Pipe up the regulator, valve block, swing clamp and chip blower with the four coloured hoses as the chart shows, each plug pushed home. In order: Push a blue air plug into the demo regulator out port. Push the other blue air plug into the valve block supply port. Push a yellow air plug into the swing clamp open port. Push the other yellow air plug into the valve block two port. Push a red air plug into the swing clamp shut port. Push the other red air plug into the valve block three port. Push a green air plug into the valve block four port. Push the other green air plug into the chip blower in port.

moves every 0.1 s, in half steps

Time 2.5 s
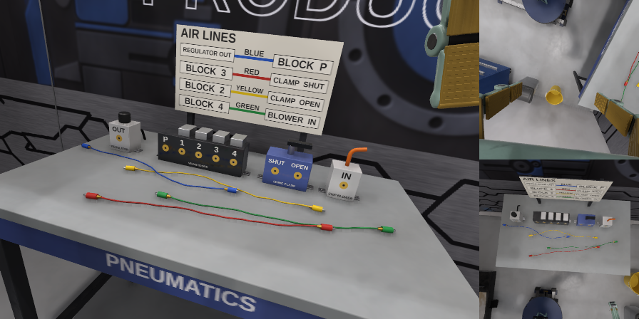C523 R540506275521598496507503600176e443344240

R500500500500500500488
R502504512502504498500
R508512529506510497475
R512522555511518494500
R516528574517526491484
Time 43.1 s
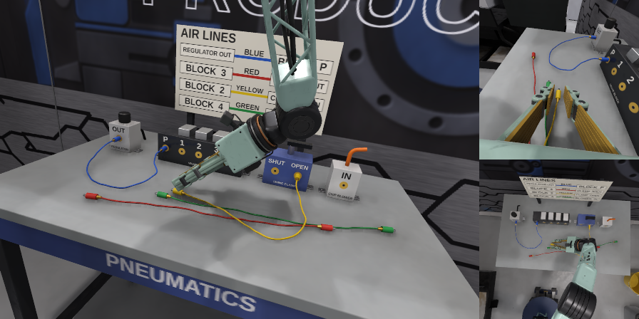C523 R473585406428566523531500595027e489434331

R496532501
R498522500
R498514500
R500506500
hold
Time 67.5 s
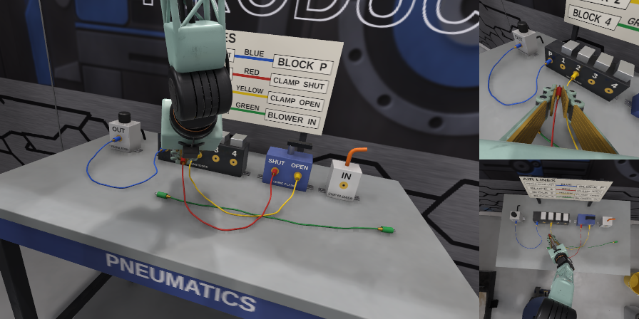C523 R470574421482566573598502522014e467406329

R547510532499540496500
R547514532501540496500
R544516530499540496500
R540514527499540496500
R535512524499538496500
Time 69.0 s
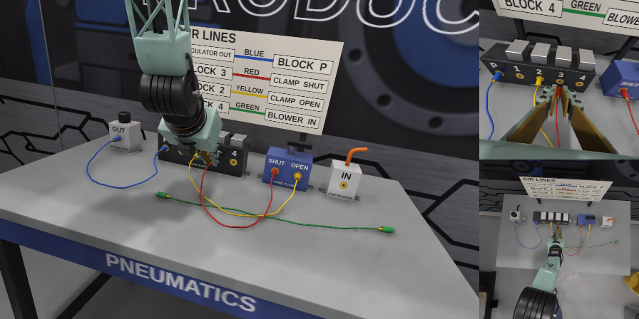C523 R487578436518566573597500475014e454411339

R504498520
R503500514
R502500512
R503500514
R505500513
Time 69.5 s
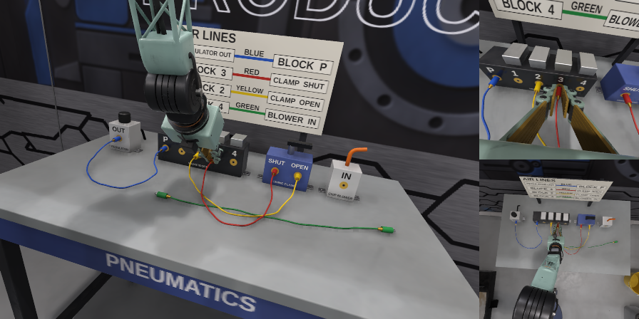C523 R487578439518566572597500475014e454412340

R505500515
R505500517
R506500519
hold
hold
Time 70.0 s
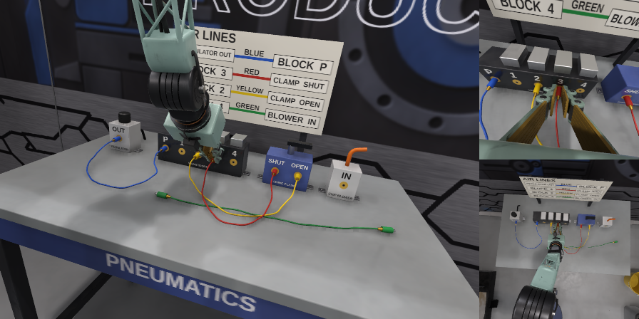C523 R488579441518568572597500475014e453412341

R501498504
R499498496
R499498494
hold
hold
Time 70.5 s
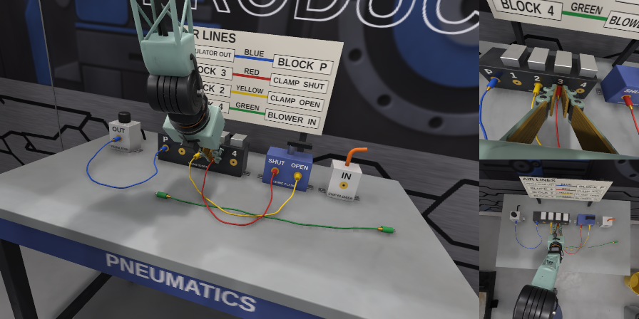C523 R488578441518566573597500475014e454413341

R499500496500500500513
hold
hold
hold
hold
hold
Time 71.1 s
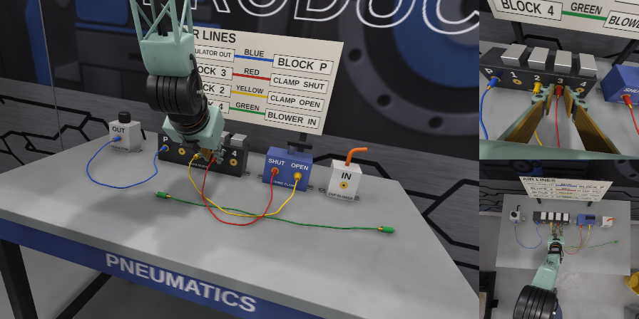C523 R488578440519566573597500475027e454413341

hold
hold
R495480485
R490462467500496500500
R487458462500486500500
R487474464500476500500
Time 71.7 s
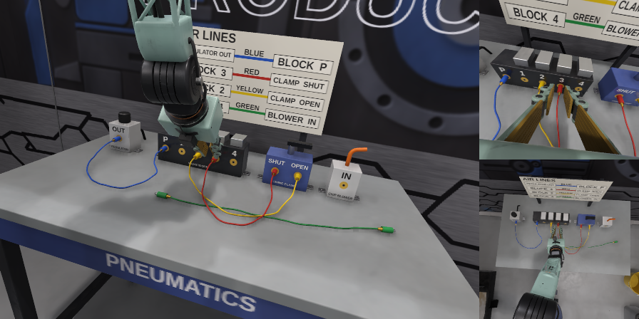C523 R485572434514565574598499481027e454406336

R485484466500466500500
R479490465500460502500
R482498469499458504500
R482500471499458504500
R480500471501458504500
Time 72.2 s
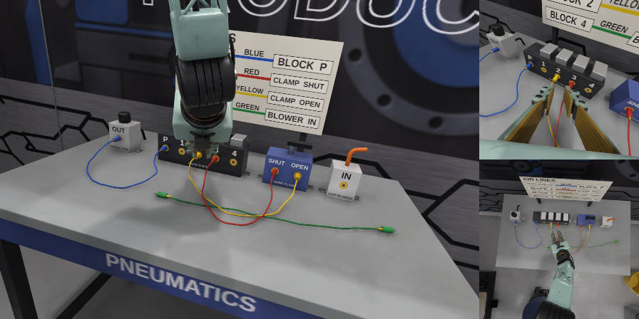C523 R480569425489566575599499516027e465404328

R480500471501458504500
R482502471498458502500
R482502471498458502500
R482502471501458504500
R482502471501458504500
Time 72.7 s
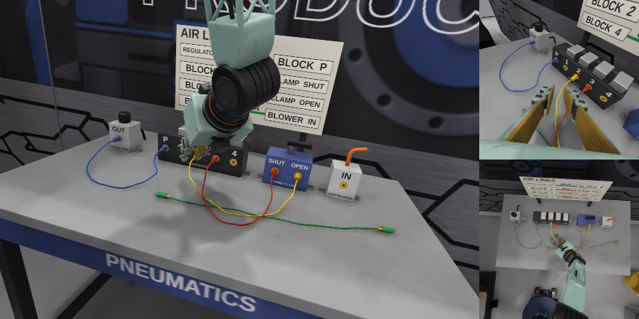C523 R475569418463566565586499551027e475406323

R482502471498458502500
R482502471498458502500
R482506471498458502500
R482510471498460502500
R482516471500460502500
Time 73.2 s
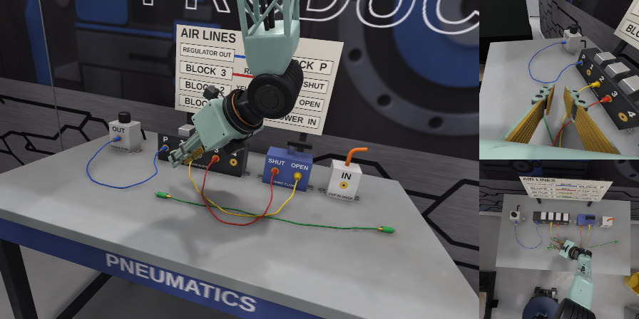C523 R469571410441566547562499579027e481412323

R484522470500460502500
R482530471498460502500
R483532473498460502500
R483532477500462502500
R486526480500464500500
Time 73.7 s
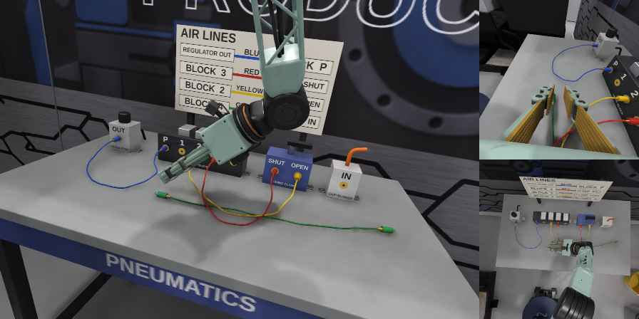C523 R465578402428566523530499596027e484425329

R489518484498472500500
R494510489498482500500
hold
R500502500500498500500
hold
